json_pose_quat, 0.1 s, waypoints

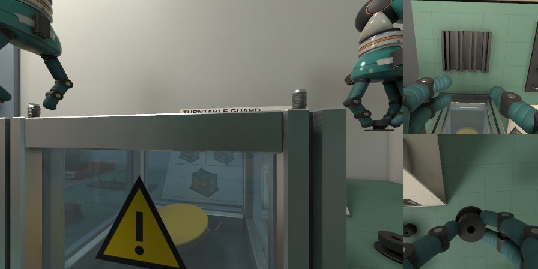R 354 -485 203, 1 0 -100, -46 -89 0, 22, tips 0 -21 145, 12 18 146, -12 18 146. L 498 194 237, -1 0 -100, 88 -48 -1, 43, tips 0 31 145, 12 -30 146, -12 -30 146. Base. Head -17 0. Camera 187 -27 173, 96 -30 0, -30 -96 0
{"right": {"position": [0.354, -0.485, 0.203], "rotation": [0.001, 0.972, -0.234, 0.005], "gripper": 0.022, "thumb": [0.000, -0.021, 0.145], "index": [0.012, 0.018, 0.146], "middle": [-0.012, 0.018, 0.146]}, "left": {"position": [0.498, 0.194, 0.237], "rotation": [0.001, -0.859, -0.512, 0.004], "gripper": 0.043, "thumb": [0.000, 0.031, 0.145], "index": [0.012, -0.030, 0.146], "middle": [-0.012, -0.030, 0.146]}, "base": [0.000, 0.000, 0.000], "head": [-0.300, 0.000]}

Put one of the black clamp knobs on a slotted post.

{"right": {"position": [0.325, -0.435, 0.240], "rotation": [0.000, 0.972, -0.235, 0.000], "gripper": 0.007, "thumb": [0.000, -0.006, 0.139], "index": [0.012, 0.006, 0.142], "middle": [-0.012, 0.007, 0.142]}, "left": {"position": [0.498, 0.194, 0.236], "rotation": [0.002, -0.861, -0.509, 0.005], "index": [0.012, -0.029, 0.146], "middle": [-0.012, -0.029, 0.146]}, "base": [-0.001, 0.000, 0.001], "head": [-0.297, 0.000]}
